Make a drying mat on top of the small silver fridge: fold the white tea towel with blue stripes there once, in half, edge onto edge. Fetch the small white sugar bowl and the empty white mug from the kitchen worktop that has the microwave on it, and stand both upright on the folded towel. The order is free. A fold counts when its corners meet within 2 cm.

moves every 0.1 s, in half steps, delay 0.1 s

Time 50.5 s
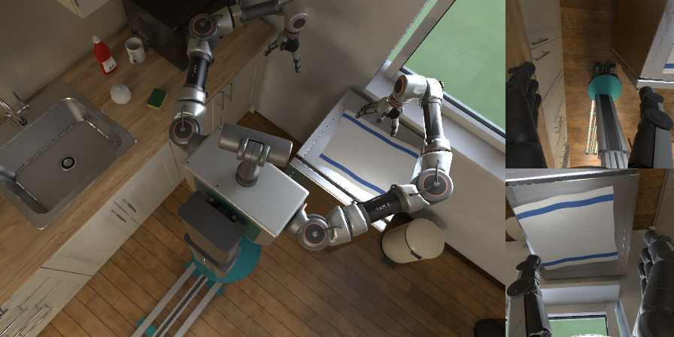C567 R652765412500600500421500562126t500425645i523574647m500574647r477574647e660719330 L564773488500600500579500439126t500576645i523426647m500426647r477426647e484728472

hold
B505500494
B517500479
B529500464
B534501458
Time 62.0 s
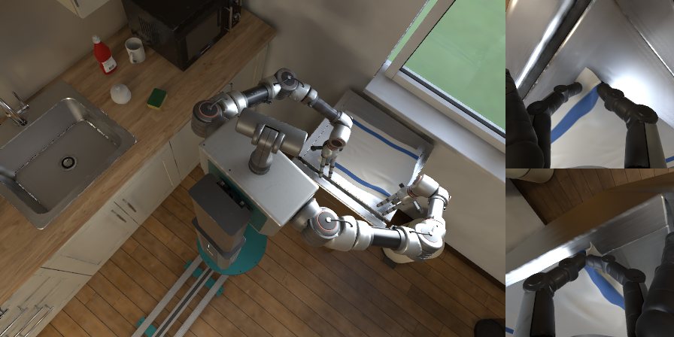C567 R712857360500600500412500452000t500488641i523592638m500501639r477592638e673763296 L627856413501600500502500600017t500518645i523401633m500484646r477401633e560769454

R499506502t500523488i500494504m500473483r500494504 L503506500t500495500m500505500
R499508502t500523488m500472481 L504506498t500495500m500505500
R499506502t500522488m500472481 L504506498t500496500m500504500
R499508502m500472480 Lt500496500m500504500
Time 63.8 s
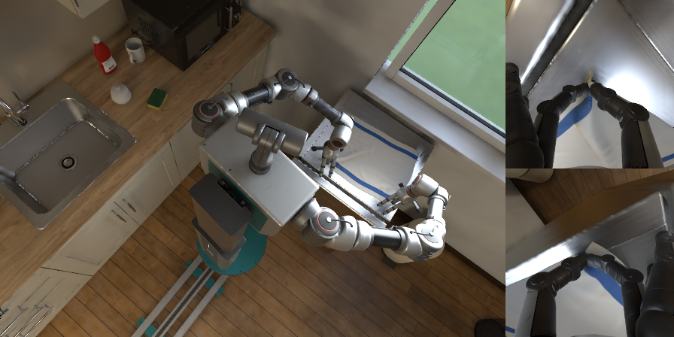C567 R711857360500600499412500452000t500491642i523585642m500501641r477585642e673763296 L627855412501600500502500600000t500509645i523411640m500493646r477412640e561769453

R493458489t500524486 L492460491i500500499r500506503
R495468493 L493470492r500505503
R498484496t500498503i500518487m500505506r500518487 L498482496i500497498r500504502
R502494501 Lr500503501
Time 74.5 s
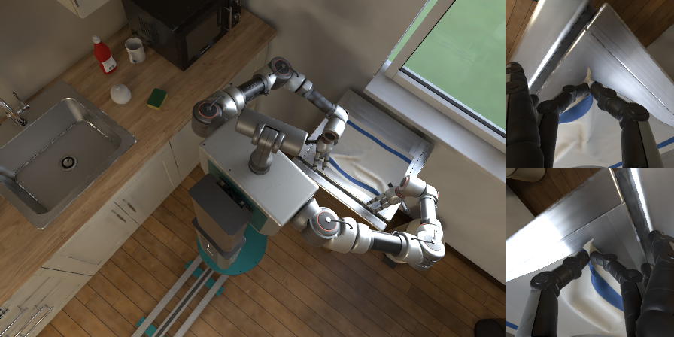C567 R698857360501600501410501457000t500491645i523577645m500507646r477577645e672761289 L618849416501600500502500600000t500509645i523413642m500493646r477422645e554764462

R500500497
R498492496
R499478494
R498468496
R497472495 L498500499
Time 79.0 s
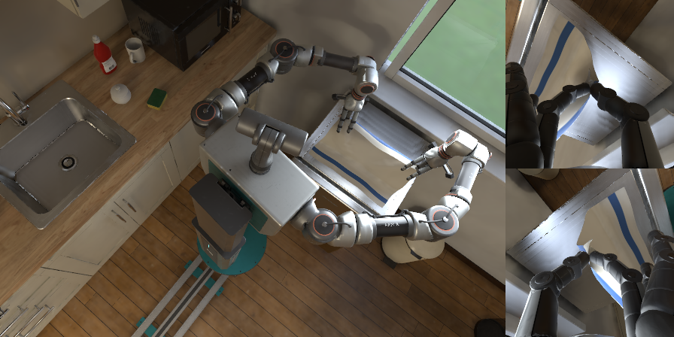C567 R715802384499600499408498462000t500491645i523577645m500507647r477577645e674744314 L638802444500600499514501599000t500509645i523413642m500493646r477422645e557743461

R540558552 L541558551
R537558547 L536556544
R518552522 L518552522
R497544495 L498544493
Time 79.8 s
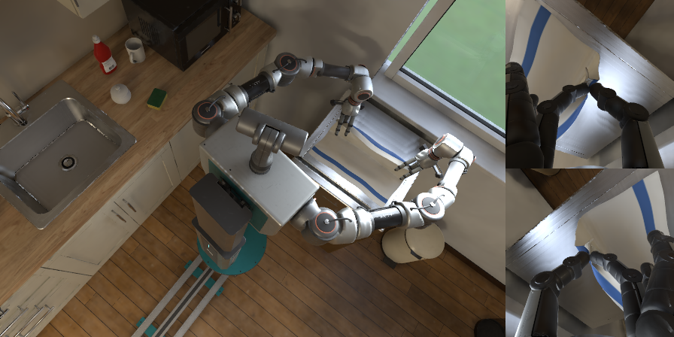C567 R718822387500600500408500462000t500491645i523577645m500507647r477577645e674753318 L641822447501600500514500599000t500509645i523413642m500493646r477422645e559753459

R457544445e502506430 L457544445499500502500
R460548448 L460548448
R461548449 L462548452
R463544453 L464542456
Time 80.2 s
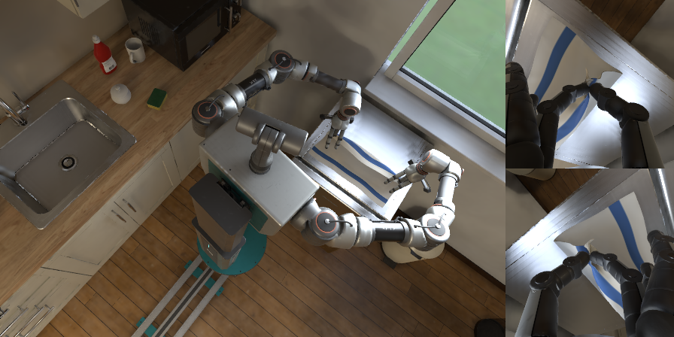C567 R708832375501600500408500462000t500491645i523577645m500507647r477577645e674755301 L631832435501600501514499599000t500509645i523413642m500493646r477422645e555756463

R473532466 L473532466
R483522479 L482522478
R492510491 L492510491
hold
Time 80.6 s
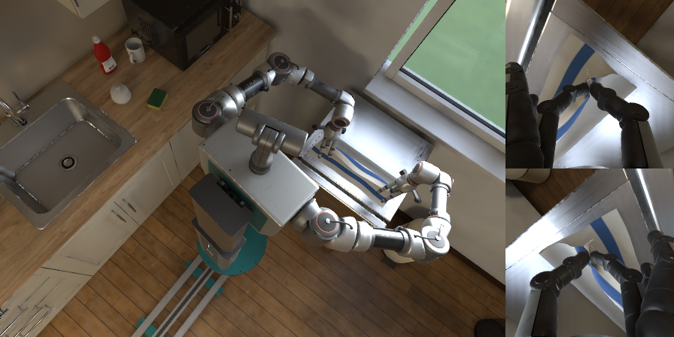C567 R702839367500600500408500462000t500491645i523577645m500507647r477577645e673757293 L625839427500600501514499599000t500509645i523413642m500493646r477422645e553759464

R500500500 L500500500
hold
hold
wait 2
R492508494 L494508495e499498502
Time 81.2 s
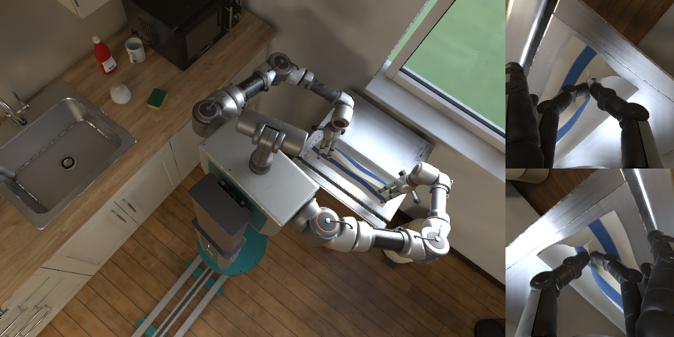C567 R702840367500600500408500462000t500491645i523577645m500507647r477577645e673757292 L624840427500600500514500599000t500509645i523413642m500493646r477422645e553760464

R486516486500502500500 L486516486e499500502
R477526477 L476524479
R471532472 L470532476
R471536475500502500500 L472534478
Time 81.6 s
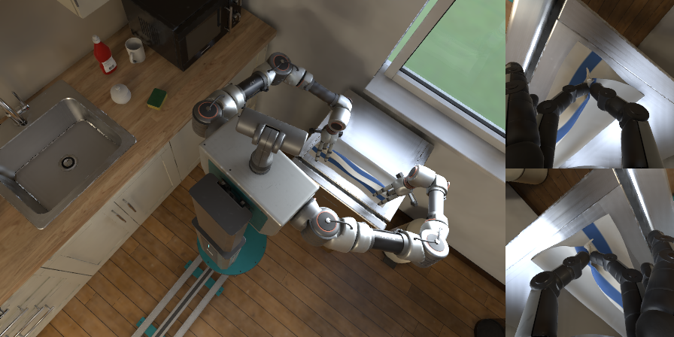C567 R699843364500600500407500463000t500491645i523577645m500507647r477577645e673758290 L621843424500600500514500599000t500509645i523413642m500493646r477422645e553760464

R478534483 L478534483499502502500
R490534490 L487534490
R498530499 L498530499
R502524501 L502524501
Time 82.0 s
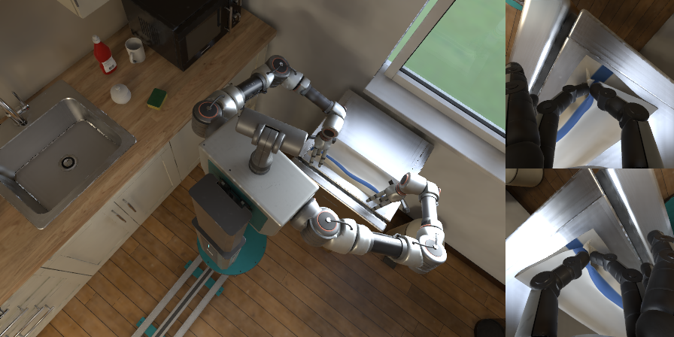C567 R694851360500600500407500464000t500491645i523577645m500507647r477577645e672761286 L617850420500600500515500599000t500509645i523413642m500493646r477422645e552764464

R502516501 L500518500
R500508500 L500508500
hold
L500500500
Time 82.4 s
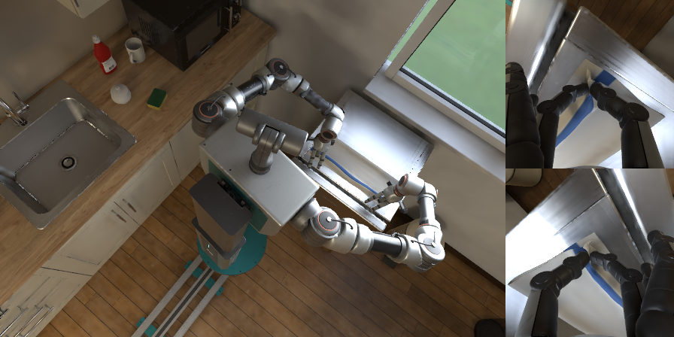C567 R694855360500600500407500464000t500491645i523577645m500507647r477577645e672762287 L617854421500600500515500599000t500509645i523413642m500493646r477422645e552767463

hold
hold
L498500499
R498500499 L495500496
L492500497
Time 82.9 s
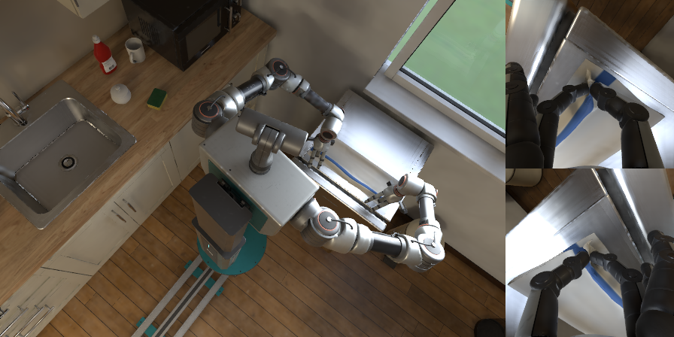C567 R694855360500600500407500464000t500491645i523577645m500507647r477577645e672762287 L617855420500600500515500599000t500509645i523413642m500493646r477422645e552767463

R498500499 L494500498
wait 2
L500500500
Rt500529482i500501499m500458468r500501499 Lt500471481i500497498m500541468r500499499
Rt500517489i500509495m500472481r500509495 Lt500483490i500493495m500527482r500491496
Rt500498498i500517490m500497496r500517490 Lt500502498i500487490m500502496r500481489
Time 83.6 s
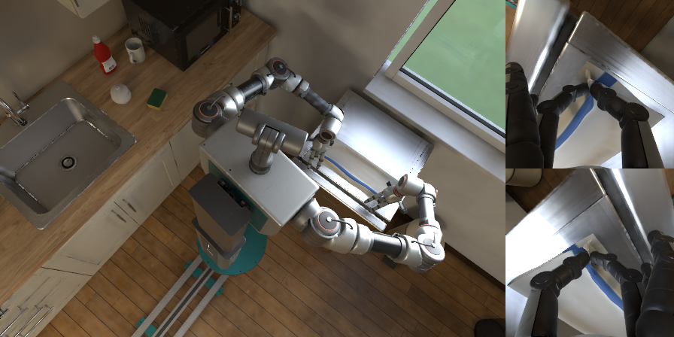C567 R694855360500600500407500464000t500491645i523578645m500507647r477578645e672762287 L616855420500600500515500599000t500509645i523413641m500493646r477422645e552767464

Rt500487500i500521487m500513500r500521487 Lt500513500m500487500r500482488
Rt500486501i500516489m500515501r500516489 Lt500515501m500485501r500485489
Rt500487502i500510492m500515502r500510492 Lt500513502m500486502r500491492
Rt500494501m500506501 Lt500506501m500494501
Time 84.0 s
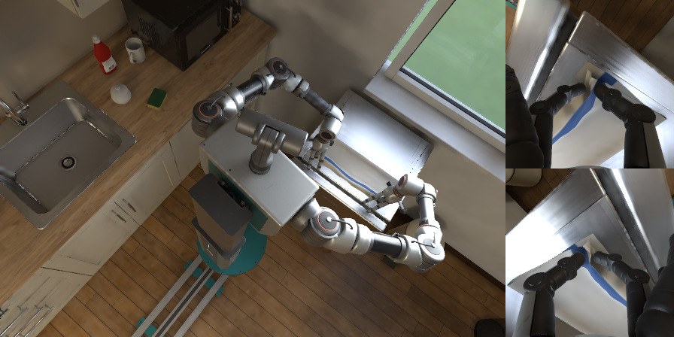C567 R694855360500600500407500464015t500482644i523598633m500515646r477598633e672762287 L616855420500600500515500599015t500517644i523405635m500484646r477403633e552767464

Rt500498500 Lt500502500m500499500
R500498500 L500496500r500496496
R500488500m500499500 L500486500r500496496
R500472500 L500474500
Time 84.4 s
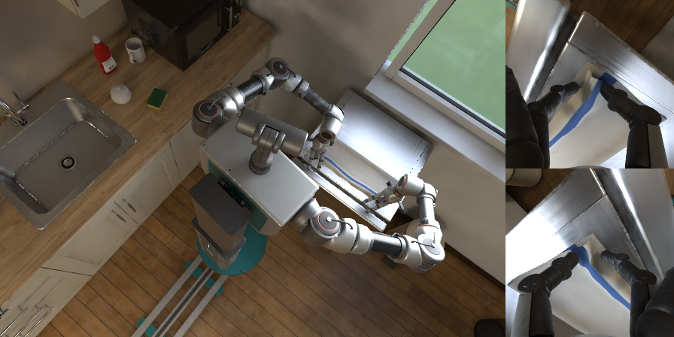C567 R694854360500600500407500463027t500477645i523602629m500522647r477602629e672762287 L616854420500600500515500599027t500523645i523404635m500479647r477401632e552766464

R500454500e502474491 L500454500
R499440502 L498440499
R497434500 L498436499
R498440499 L500442500r500496496
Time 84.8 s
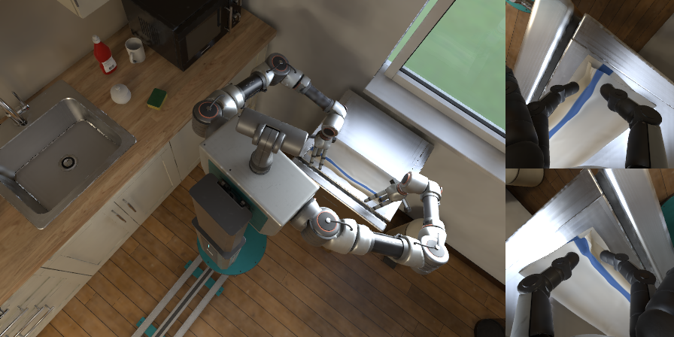C567 R694845360500600500407500463026t500477645i523602629m500521647r477602629e672758285 L616845420500600500515500599027t500523645i523404635m500479647r477401633e551761466

R501456498 L502456501
R502474501 L500474500
L500488500r500496496
hold
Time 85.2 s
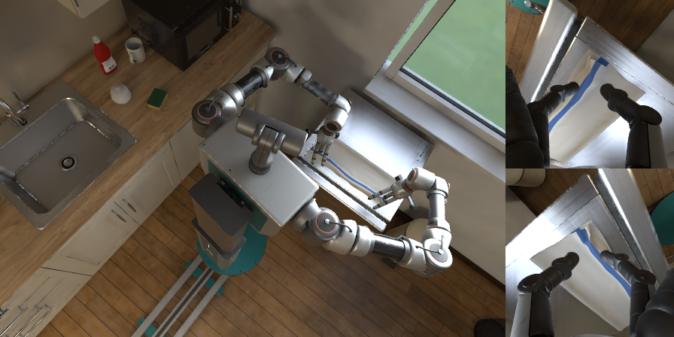C567 R694835360500600500407500464026t500477645i523603629m500521647r477603629e672754283 L616835420500600500515500599027t500523645i523404635m500479647r477402633e551755467

R500500500
Lr500496496
Lt500501500i500494495m500499500r500498498
Lt500510504i500499499m500490503r500503502
Lt500529505i500507505m500473504r500507505
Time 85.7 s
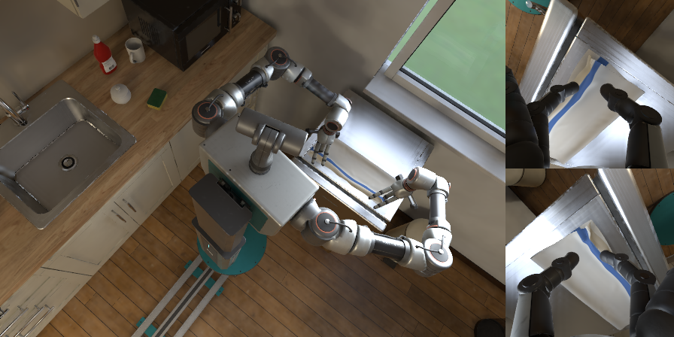C567 R694834360500600500407500464026t500477645i523603629m500521647r477603629e672754283 L615834420500600500515500599028t500523645i523402633m500478647r477403634e551755467

Lt500542502i500516510m500457501r500513508
Lt500541498i500520511m500459497r500516508
Lt500527496i500517508r500511505
Lt500516496m500488497r500504501
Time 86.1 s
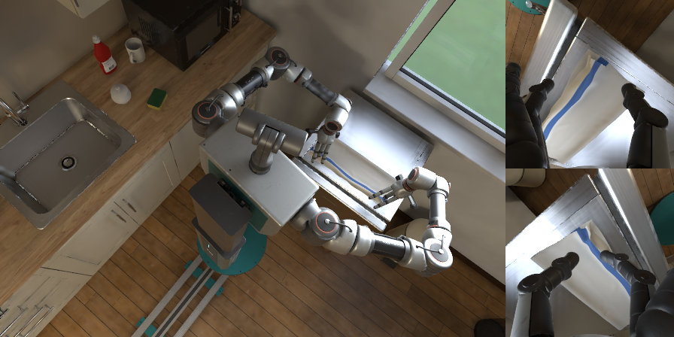C567 R694835360500600500407500464026t500477645i523603629m500521647r477603629e672754283 L615835420500600500515500599113t500564649i523419644m500433649r477424647e551755467

Lt500508497r500499498
Lr500496497
Rt500499501i500500501m500501500r500500501 Lr500496496
Rt500490504i500495505m500510503r500495505
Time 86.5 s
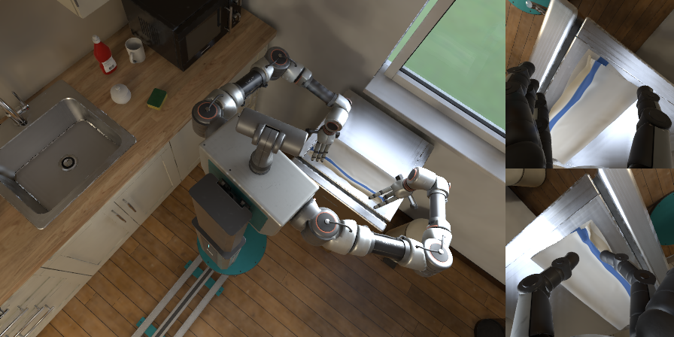C567 R694835360500600500407500464026t500477645i523603629m500521647r477603629e672754283 L615835420500600500515500599126t500574646i523426646m500427647r477429650e551755467

Rt500472505i500485511m500528504r500485511
Rt500458502i500478515m500543501r500478515 Lr500498498
Rt500460497i500479512m500541496r500479512 Lr500499500
Ri500484507m500527495r500484507
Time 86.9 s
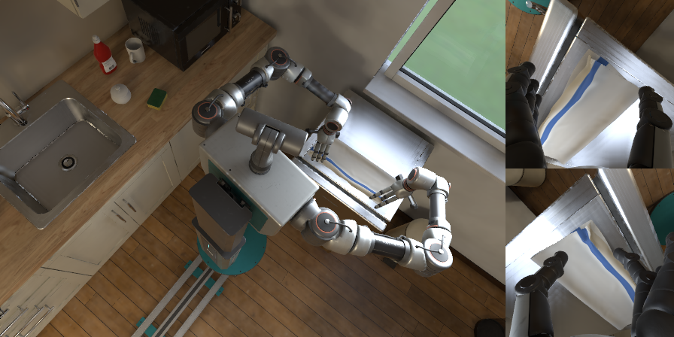C567 R694835360500600500407500464075t500454650i523590639m500547651r477590639e672754283 L615835420500600500515500599126t500575645i523426646m500426647r477426646e551755467

Rt500483496i500491504r500491504
hold
hold
R495496503500504500500t500502499i500495500m500496500r500495500 L487496507501496498500t500496500i500505500m500503500r500504500
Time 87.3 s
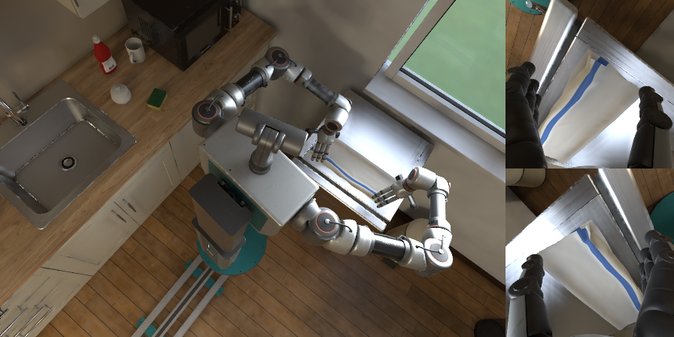C567 R694835360500600500407500464126t500425646i523574647m500573647r477574647e672754283 L615835420500600500515500599126t500575645i523426646m500426647r477426647e551755467

R489492507500508500500t500505499i500495500m500495500r500495500 L469492516501492498500t500495500i500506500m500505500r500505500
R480484512500512500500i500496500r500496500 L446484526501488498500r500504500
R474480517500516500500i500500499m500501500r500500499 L427480537502484497500t500498500i500501500m500500499r500501500
R472476519500518500500t500504502i500497501m500497501r500497501 L417478544502482497500t500489503i500506502m500504502r500505502
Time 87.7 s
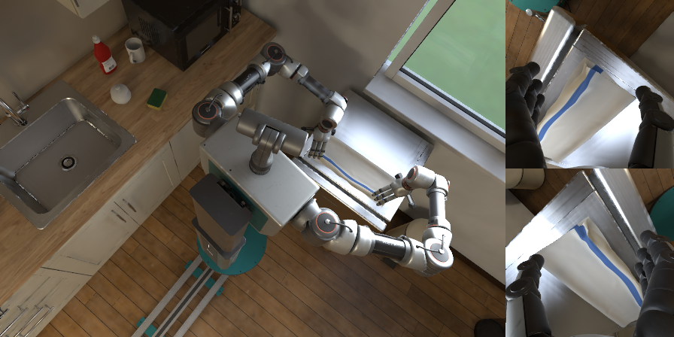C567 R691832361500600500404500471121t500430645i523569647m500569647r477569647e672753283 L607832424501600501508499600121t500570645i523432647m500431647r477431647e541752475

R471474520500518500500t500501500i500499500m500499500r500499500 L411476544504480498500t500499500i500501500m500501500r500501500e423468549
R469476519500520500500t500505502i500497501m500497501r500497501 L410474546504478498500t500492502i500505501m500505501r500504501e418466542
R471476518500520500500t500510502i500495501m500495501r500495501 L410476546503478500500t500504498i500497499m500499499r500499499e413472538
R471476518500520500500t500500499i500500499m500500499r500500499 L408476545503480500500
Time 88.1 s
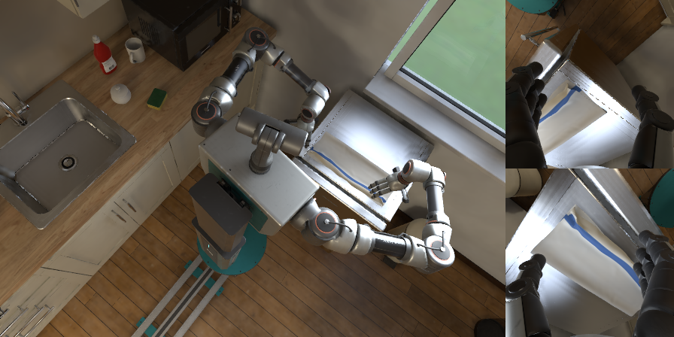C567 R684827366501600500401501485116t500433646i523567647m500567647r477567647e672751285 L587827434504600504492496600113t500565647i523436647m500435648r477434648e522745485

R471476520499520502500t500496498i500502499m500502499r500502499 L410476546504480498500
R468476521499520502500 L410476546504480498500
R471474520502520501500 L410476546504480498500
R472476519502520501500 L411476544504480498500
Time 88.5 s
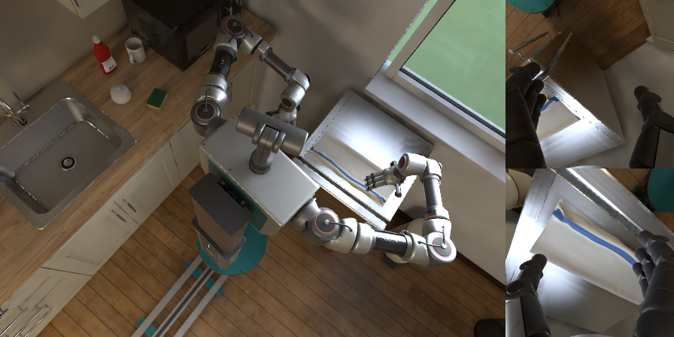C567 R678821370500600500400500501118t500431645i523567647m500567647r477567647e673749288 L567821444506600508477494597119t500569645i523432647m500432647r477432647e498742490

R471476518500520500500 L411476544503478500500e386486502
R469476519500520500500 L410474546503478500500e381488492
R471474520499520502500 L410474546504480498500e373496483
R469474519499520502500e503484522 L410476546504480498500e370504474
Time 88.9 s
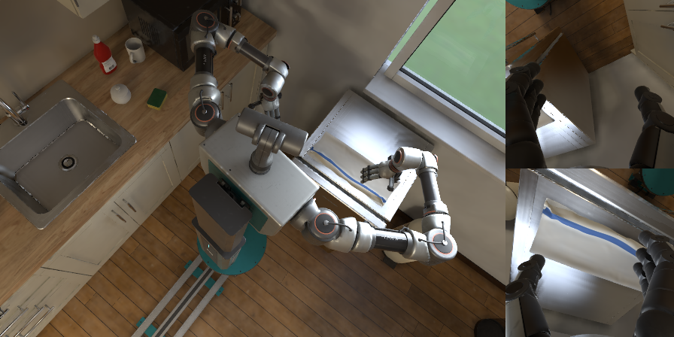C567 R671816374500600501401500517119t500431645i523567647m500568647r477567647e674748292 L547816454507599511461492592120t500570645i523432647m500432647r477432647e470740489

R469476519500520500500 L410476546504478498500e369510462
R469476519500520500500 L410476546504478498500
R469476519499520502500 L410476546504480498500
R471476520499518502500 L410476546504480498500
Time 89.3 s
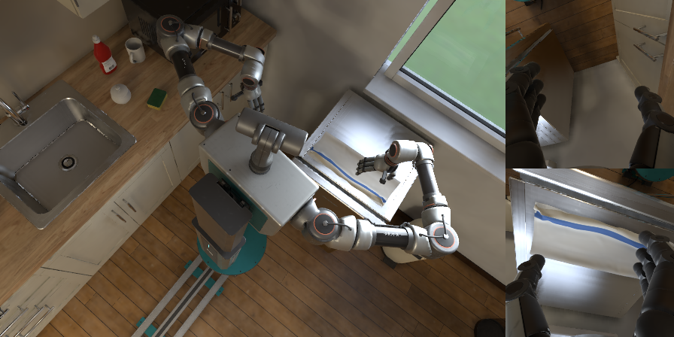C567 R665811378501600501405500530119t500431645i523567647m500568647r477567647e674746295 L530811462507599514448491585120t500570645i523432647m500432647r477432647e448742481

R471476520500518500500 L411476544504480498500
R472476519500520500500 L414478544504480498500
R475478516500518500500 L421478542503482500500
R482484513500512500500 L442482531503486500500
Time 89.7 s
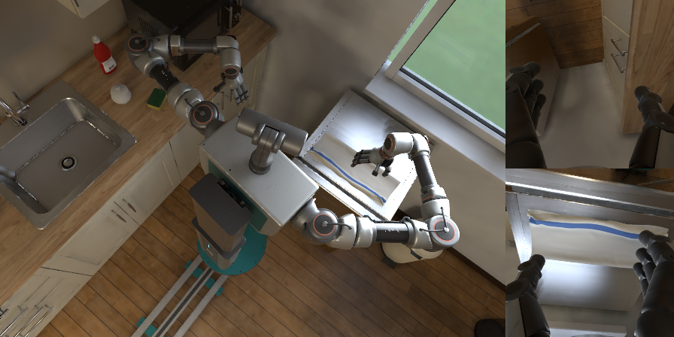C567 R658805383501600500411500546119t500431645i523567647m500568647r477567647e674743302 L508805473508598518434491575120t500570645i523432647m500432647r477432647e419752459

R490490510499508502500 L464490520503490500500e476522466
R496496505 L481496511
L496498505502498501500
hold
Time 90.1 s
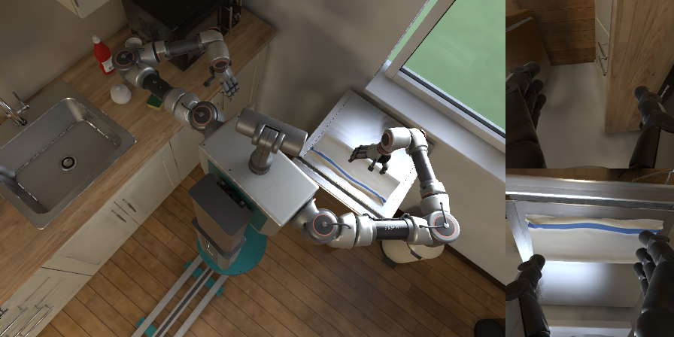C567 R655803384500600500414500551119t500431645i523567647m500568647r477567647e674742303 L500803477507598520430491571120t500570645i523432647m500432647r477432647e415755454

hold
B500500501
B500500509
B500500523
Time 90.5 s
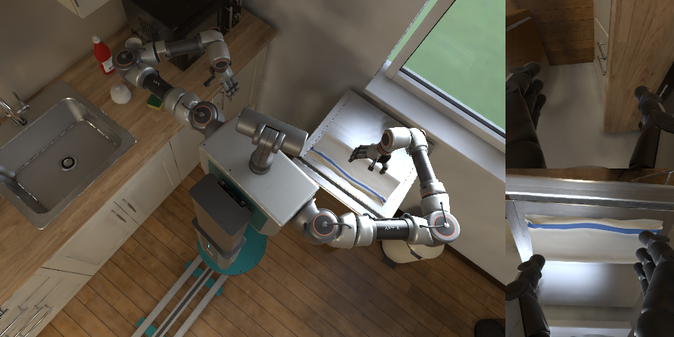C567 R655803385500600500413500550119t500431645i523567647m500568647r477567647e675742305 L500803477506598520430490570120t500570645i523432647m500432647r477432647e414755453

B500500538
B500500551
B501500561
B501500566
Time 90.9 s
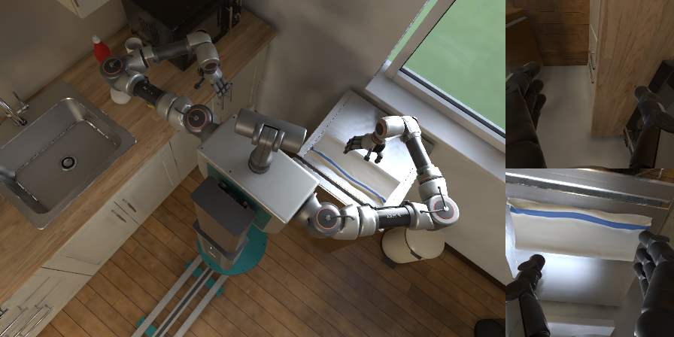C567 R648803402500600500408500538119t500431645i523567647m500568647r477567647e678742328 L483803473504598521421490561120t500570645i523432647m500432647r477432647e398755436

B500500567
B500500565
B500500558
B500500547
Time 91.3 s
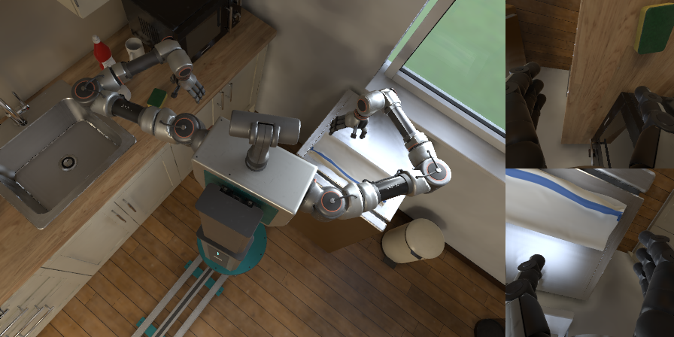C567 R633803426500600500402500519119t500431645i523567647m500568647r477567647e677742359 L456803462500598521411490544120t500570645i523432647m500432647r477432647e382755409

B500500533
B500500518
hold
hold
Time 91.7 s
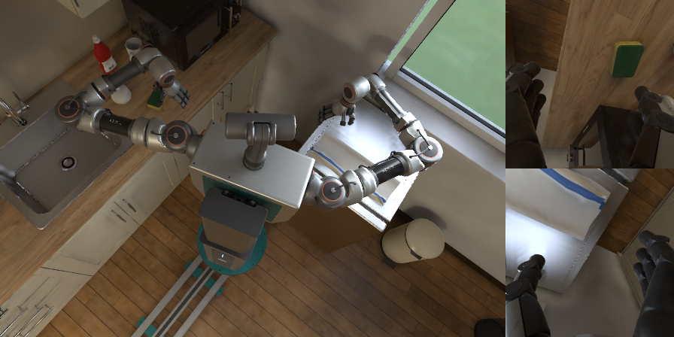C567 R625803435500600500401500510119t500431645i523567647m500568647r477567647e676742369 L446803456498598521407490536120t500570645i523432647m500432647r477432647e377755400

hold
hold
hold
L492502514
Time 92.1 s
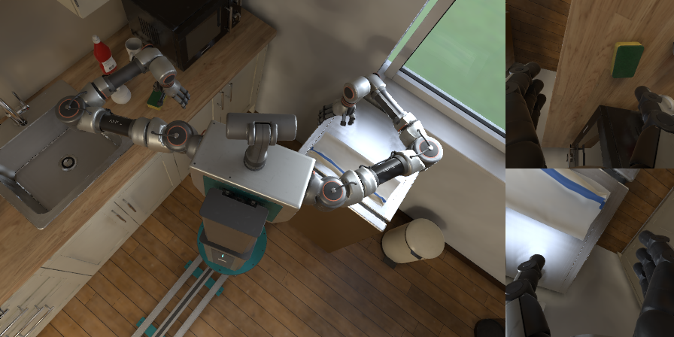C567 R625803435500600500401500511119t500431645i523567647m500568647r477567647e676742369 L446803456498598521407490536120t500570645i523432647m500432647r477432647e377755400

L481504531
L467506551
L455508569
L448510581
